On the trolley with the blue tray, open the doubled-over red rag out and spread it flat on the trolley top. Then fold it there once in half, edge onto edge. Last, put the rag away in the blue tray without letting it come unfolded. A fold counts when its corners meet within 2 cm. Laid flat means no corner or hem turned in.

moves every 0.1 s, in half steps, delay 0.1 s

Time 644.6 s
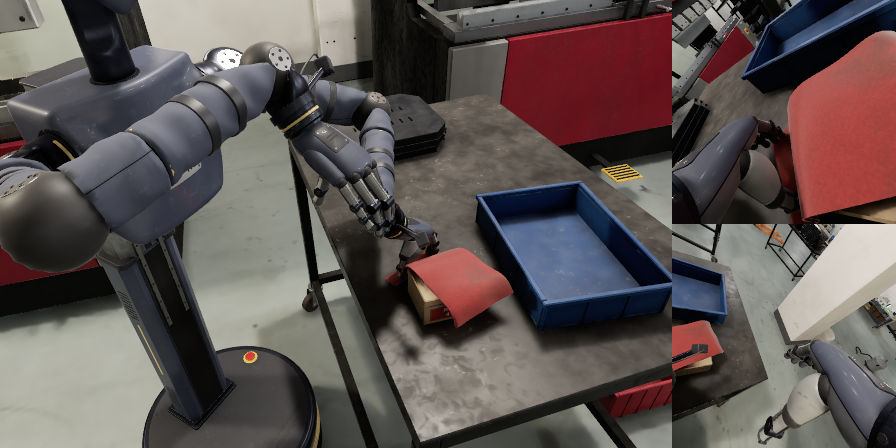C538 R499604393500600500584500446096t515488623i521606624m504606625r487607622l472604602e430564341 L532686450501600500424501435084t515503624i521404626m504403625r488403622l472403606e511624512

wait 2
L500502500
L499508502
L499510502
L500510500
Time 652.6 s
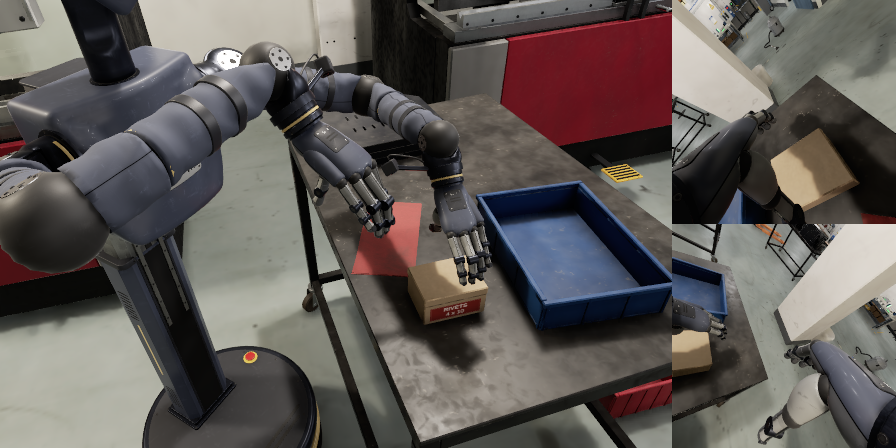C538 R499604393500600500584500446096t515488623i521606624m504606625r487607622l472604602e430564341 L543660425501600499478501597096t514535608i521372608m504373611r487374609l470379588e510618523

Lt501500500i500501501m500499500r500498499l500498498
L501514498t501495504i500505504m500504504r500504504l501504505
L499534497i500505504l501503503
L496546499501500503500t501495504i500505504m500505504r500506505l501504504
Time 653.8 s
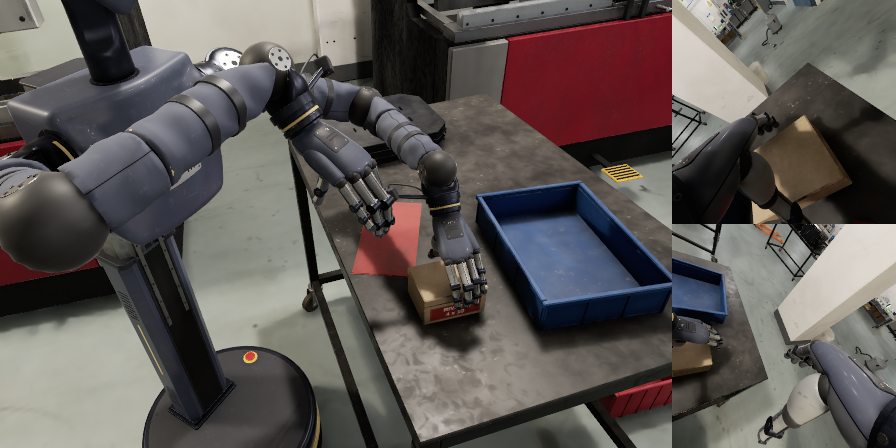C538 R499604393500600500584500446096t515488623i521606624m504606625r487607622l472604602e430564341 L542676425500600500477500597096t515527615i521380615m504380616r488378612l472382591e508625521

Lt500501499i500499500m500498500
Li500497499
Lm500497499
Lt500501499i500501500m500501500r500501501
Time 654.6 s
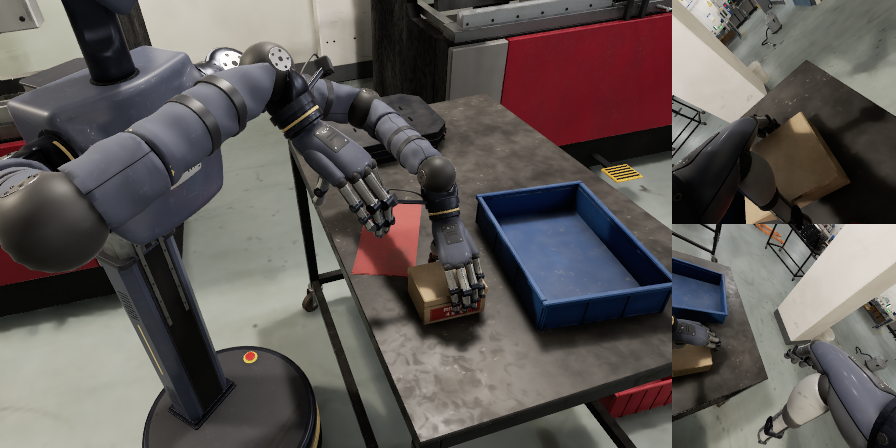C538 R499604393500600500584500446096t515488623i521606624m504606625r487607622l472604602e430564341 L542678424500600500478500597096t515520619i521389622m504388623r488387619l472390598e508625521

Lt501505497i500502501m500512502r500513502l501510506
Lt501503498i500502501m500498500r500504500l500505503
Lt501478507i500507503m500498500l500497498
Lt500463508i499516504m500501500
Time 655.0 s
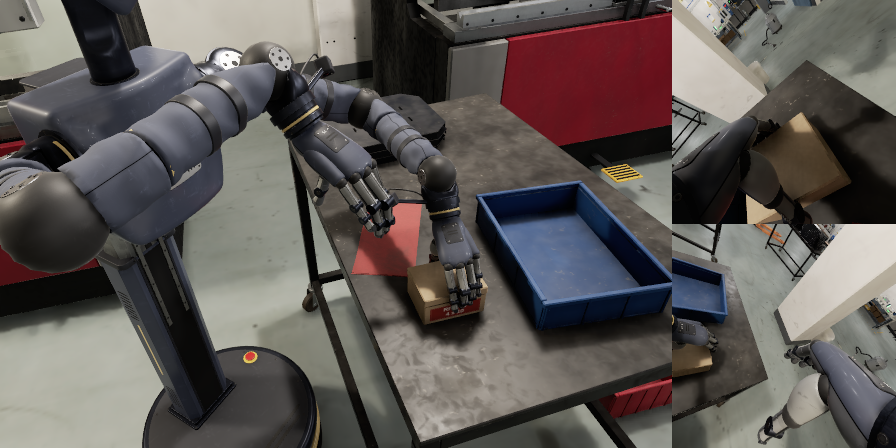C538 R499604392500600500584500446096t515488623i521606624m504606625r487607622l472604602e430564341 L542678424500600500478500597096t515521619i521391623m504396625r488399621l472399604e508625521

Lt501456507i499521505m500508501l500497498
L501502498t502460505i499524505
Li499525505m500506500r500507502
Lr500508502
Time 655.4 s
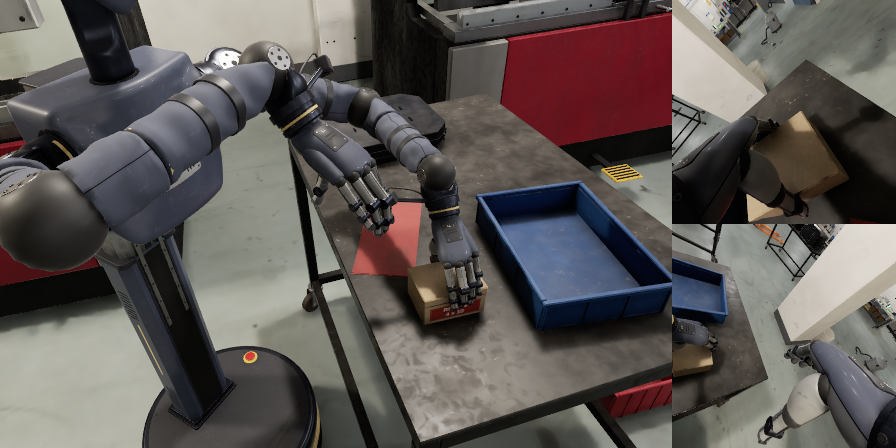C538 R499604393500600500584500446096t515488623i521606624m504606625r487607622l472604602e430564341 L542678425500600500477500597096t514510623i521391623m504397625r488396621l472395601e508625521

L499500497t502467503
hold
L499498497
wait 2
L500496500
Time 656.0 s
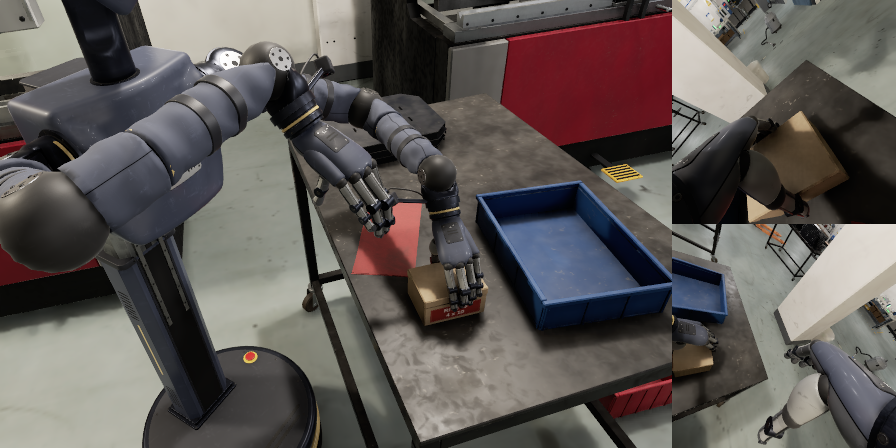C538 R499604393500600500584500446096t515488623i521606624m504606625r487607622l472604602e430564341 L542678424500600500478500597096t515510623i521394623m504398625r487398622l472395601e508625521

L500494500
hold
L500494500t501468504i499523505m500506501
hold
hold
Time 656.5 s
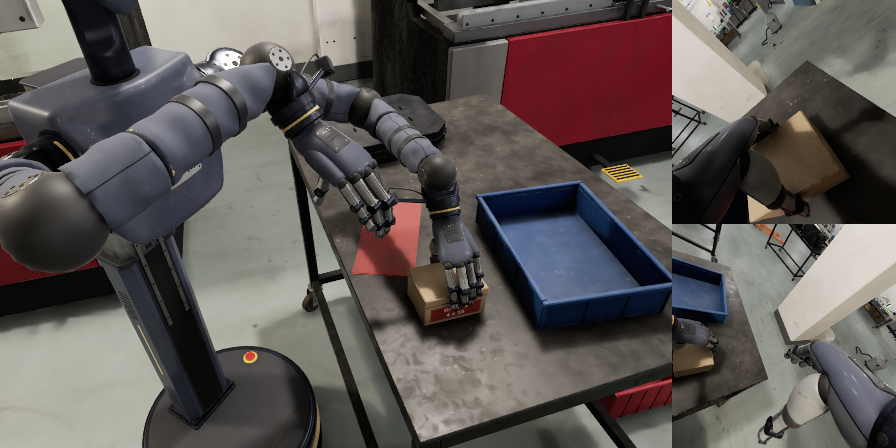C538 R499604393500600500584500446096t515488623i521606624m504606625r487607622l472604602e430564341 L542677424500600500478500597096t516511623i521393623m504398625r487398622l472395601e508625521

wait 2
L499476504t499468504
L496460511
L493460536
L488470564502500501500
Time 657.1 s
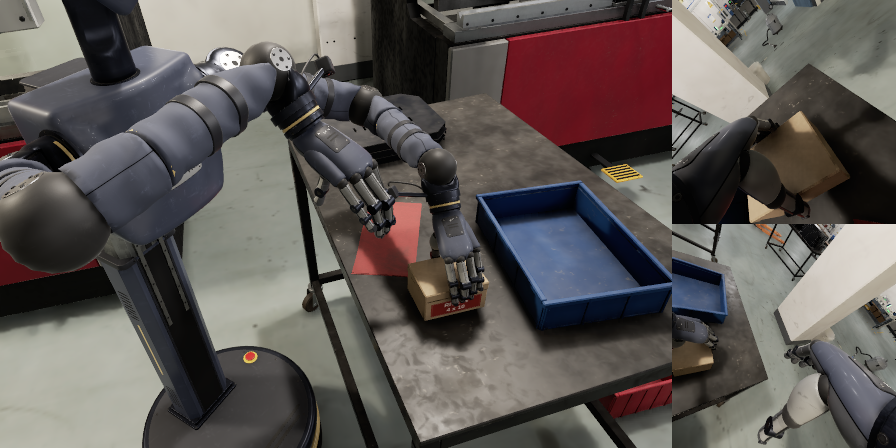C538 R499604392500600500584500446096t515488623i521606624m504606625r487607622l472604602e430564341 L542672426500600500478500597096t515511623i521393623m504398625r487398622l472395601e508622525

L487480583
L486490591
L485494595
L486494593
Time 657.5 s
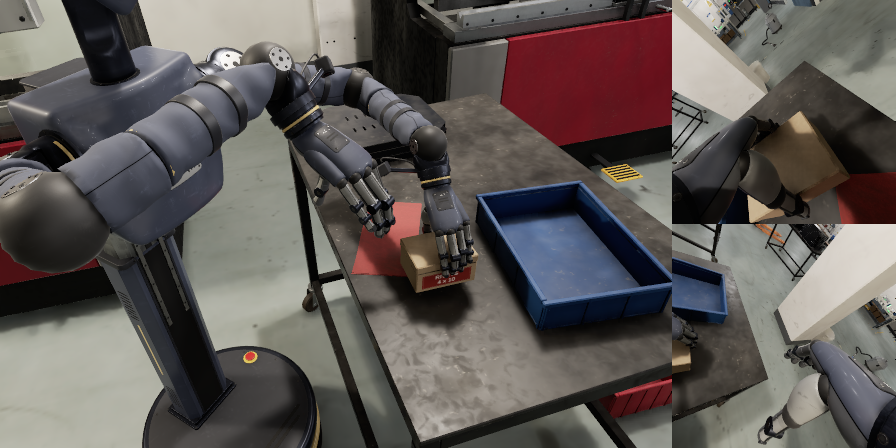C538 R499604393500600500584500446096t515488623i521606624m504606625r487607622l472604602e430565341 L539669444500600500478500597096t515511623i521393623m504398625r487398622l472395601e501614542

L486496593t499469504i500524505
L486496593
L487496596
L485496595
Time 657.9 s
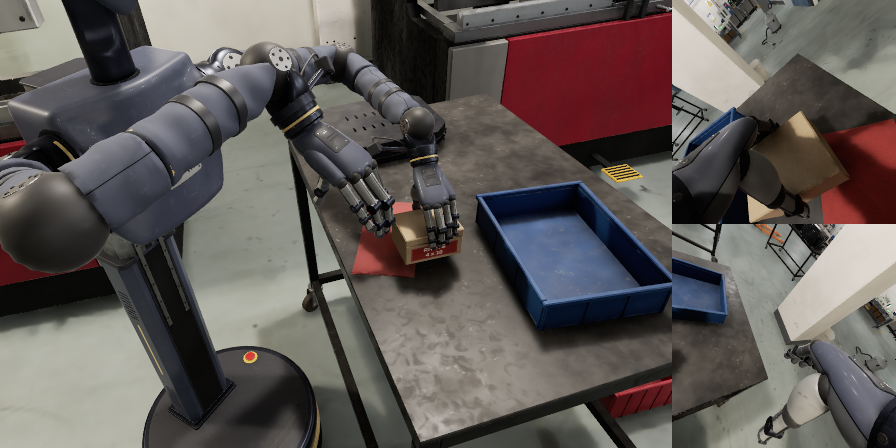C538 R499604393500600500584500446096t515488623i521606624m504606625r487607622l472604602e430565341 L536669464500600500478500597096t515511623i521394623m504399625r487398622l472395601e491602556

L486496593
L486496593
L488496594t500470504i499524505
L494496594
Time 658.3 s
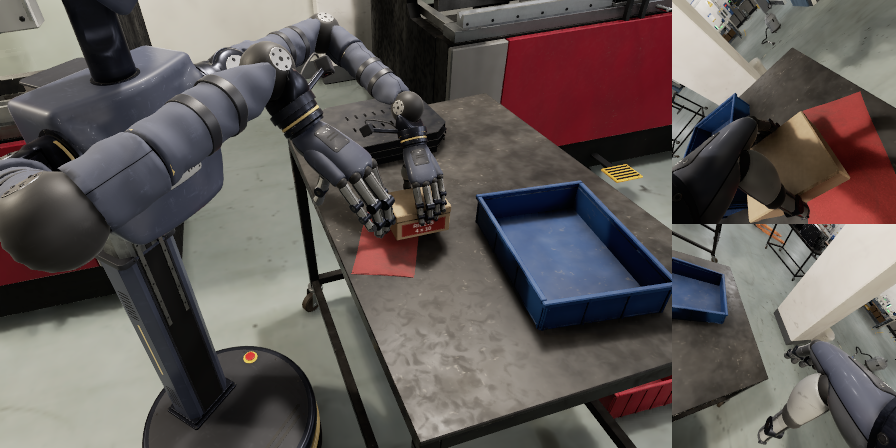C538 R499604393500600500584500446096t515488623i521606624m504606625r487607622l472604602e430564341 L534668485500600500478500597096t514511623i521394623m504399625r487398622l472395601e482586563

L505496592
L519496591
L537498583
L555500575
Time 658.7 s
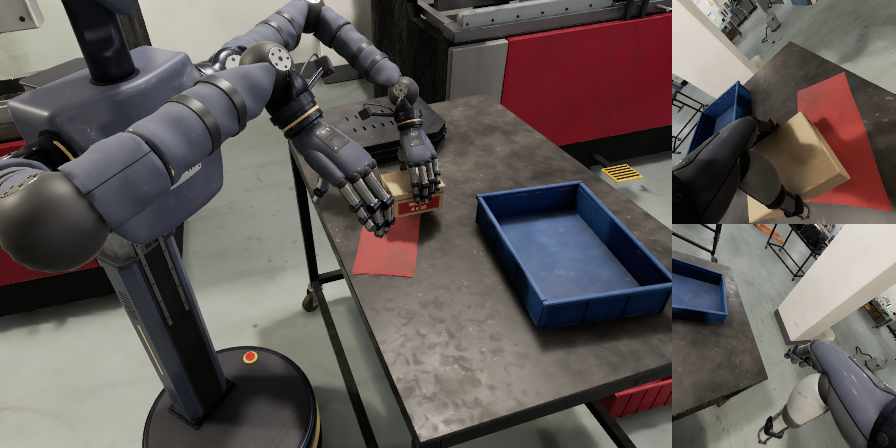C538 R499604393500600500584500446096t515488623i521606624m504606625r487607622l472604602e430564341 L536668505500600500477500597096t515512623i521393623m504399625r487399622l472395601e477580566

L568502563
L576502553
L578502547
L577502545
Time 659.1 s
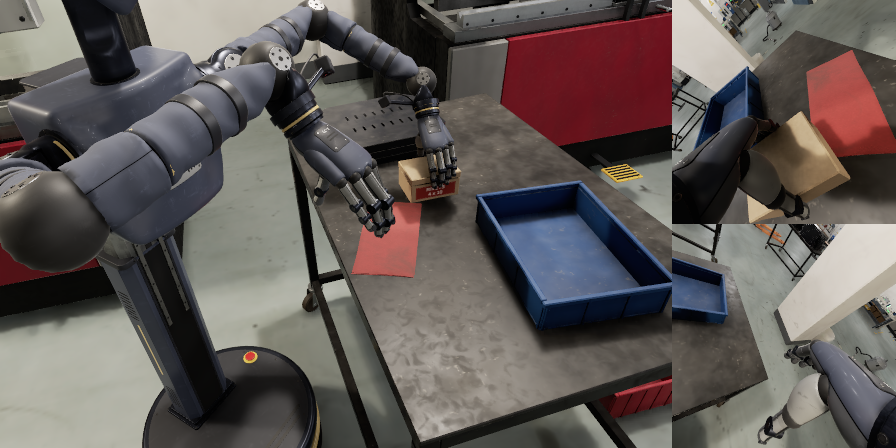C538 R499604393500600500584500446096t515488623i521606624m504606625r487607622l472604602e430564341 L551669518499600500478500597096t514512623i521394623m504399625r487399622l472395601e483589563

L565504538t500470504i499525505
L551508530
L533514519
L519518512
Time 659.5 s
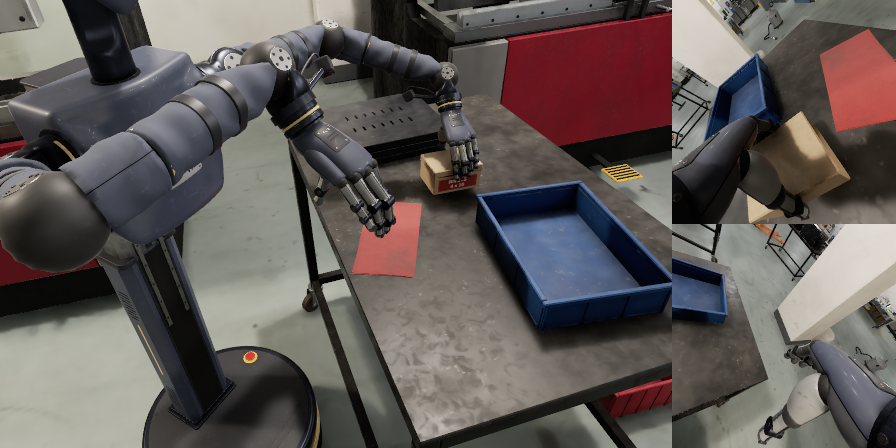C538 R499604393500600500584500446096t515488623i521606624m504606625r487607622l472604602e430564341 L564671526499600500478500597096t514512623i521394624m504399625r487399622l472395601e489598558

L509520505
L502520501
L498512499
hold
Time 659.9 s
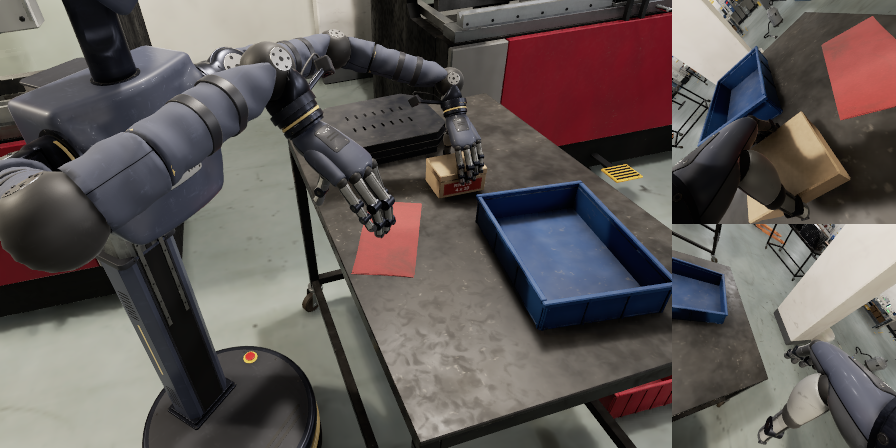C538 R499604393500600500584500446096t515488623i521606624m504606625r487607622l472604602e430564341 L566676527499600500478500597096t514512623i521394624m504399625r487399622l472395601e491601556

hold
hold
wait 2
L498494499
hold
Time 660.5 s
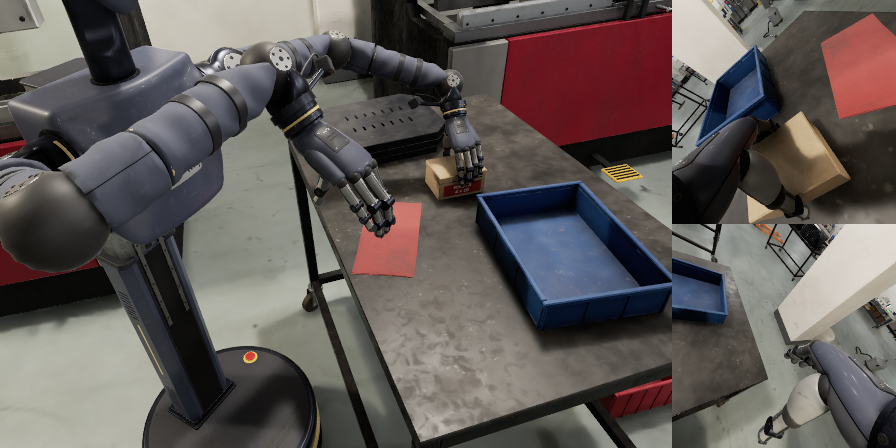C538 R499604393500600500584500446096t515488623i521606624m504606625r487607622l472604602e430564341 L566676527499600500478500597096t514512623i521394624m504399625r487399622l472395601e491601556

hold
hold
L499502497t501470504i499526504m500505501
L499506497
L500504500
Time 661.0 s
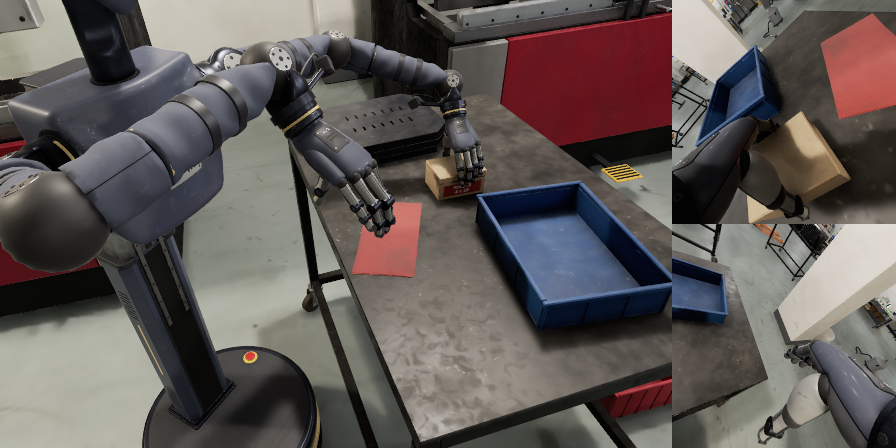C538 R499604393500600500584500446096t515488623i521606624m504606625r487607622l472604602e430564341 L566677527499600500478500597096t515512622i521396624m504400626r487399622l472395601e491602556

Lt501471504i499520504r500504501
Lt501473504i499519504r500503501l500499500
L498496499t501475504i499518504m500503500
L498498499t500482504i499514504m500502501
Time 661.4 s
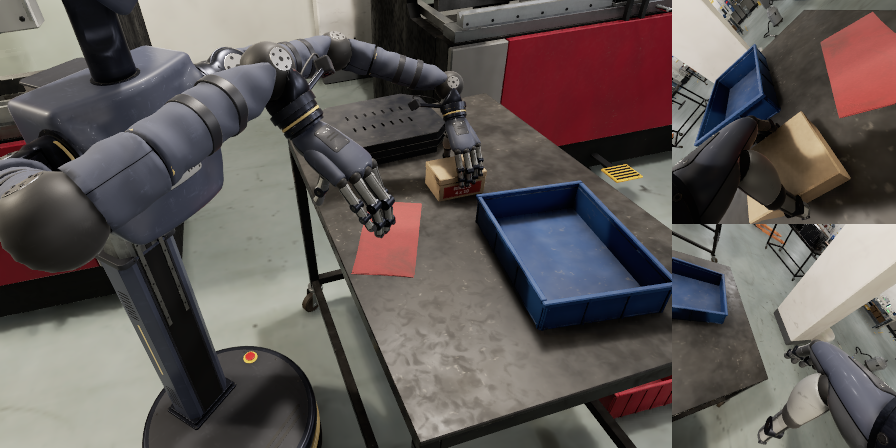C538 R499604393500600500584500446096t515488623i521606624m504606625r487607622l472604602e430564341 L566677527500600500478500597096t515512623i521394624m504399626r487399623l472394601e491602556

Lt500494502i500506502m500501500r500501500
Lt500501500i500501500m500499500r500499500
Lt500501500i500500499m500498500r500498500l500498499
Li500498498m500497500r500497500l500497498
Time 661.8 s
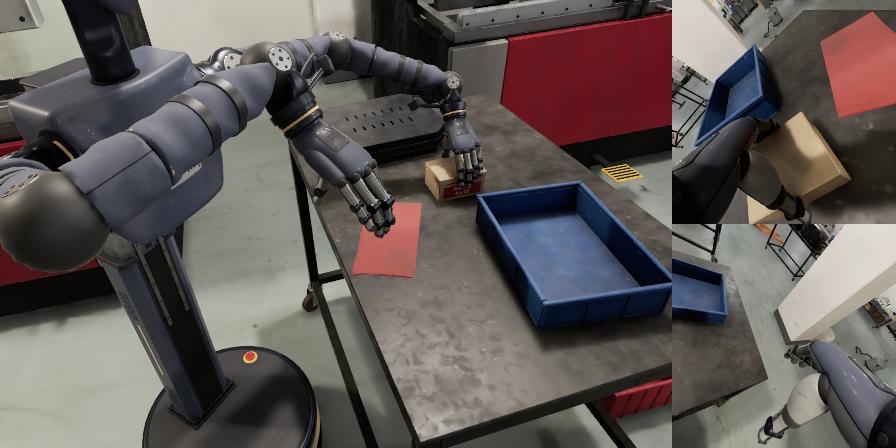C538 R499604393500600500584500446096t515488623i521606624m504606625r487607622l472604602e430564341 L566677527500600500478500597096t515517621i521392623m504398626r487397622l472394601e491602556

Lt499500500i500497498m500496499r500496499l500496497
Lt500507496i500487492m500488494r500488494l500492493
Lt501512492i500485491m500488493r500488494l499489491
Lt500510492i500490494m500489494r500489494l499492493
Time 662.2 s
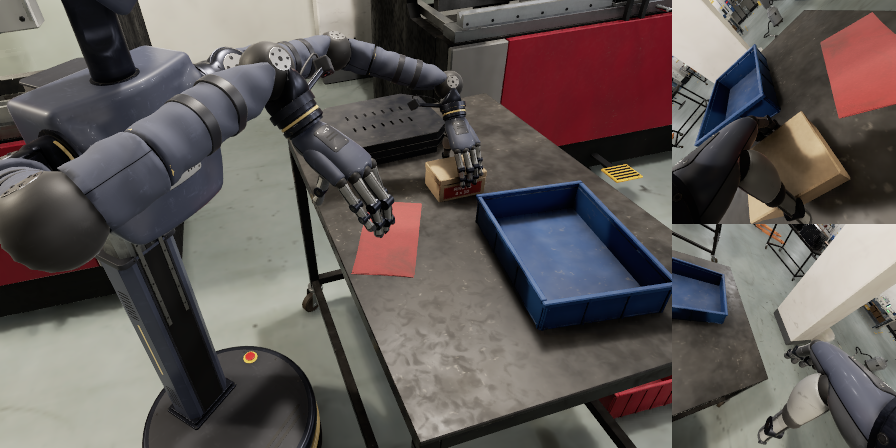C538 R499604393500600500584500446096t515488623i521606624m504606625r487607622l472604602e430564341 L566677527500600500478500597096t515524618i521381616m504387621r487387618l472387596e491602556

Lt497503497i500499500l499497497
Lt499499501i500504504
Lt500498502i500504503r500499499
Lt502497501l500498498
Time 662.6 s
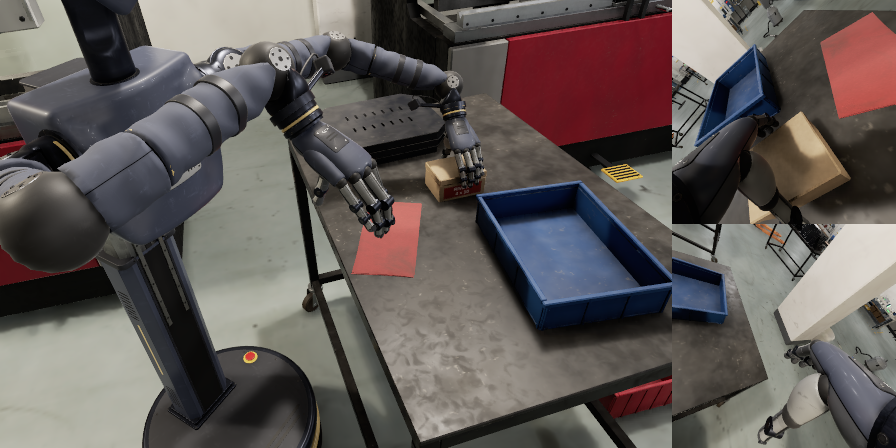C538 R499604393500600500584500446096t515488623i521606624m504606625r487607622l472604602e430564341 L566677527500600500478500597096t514526616i521381617m504382618r487381615l472387596e491602556

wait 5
L500498500
L500486500
L500468500
L498450499
